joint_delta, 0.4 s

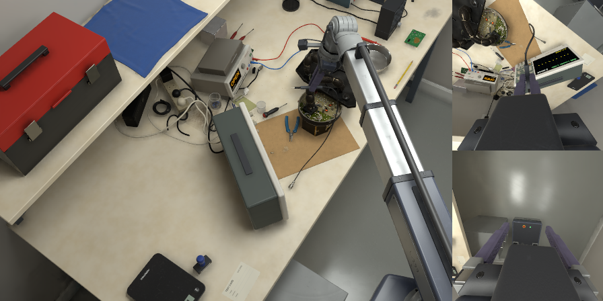R joints -19 110 123 0 -90 19, 650 34 422, 0 0 -100, 0 -100 0, 80. L joints 44 172 155 -15 -87 -100, 536 731 430, -14 21 -97, -83 -55 0, 8. Torso joints 971. Camera -327 324 1580, 39 36 -85, 58 -81 -8

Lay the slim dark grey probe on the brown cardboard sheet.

L500500500500500500492 T488
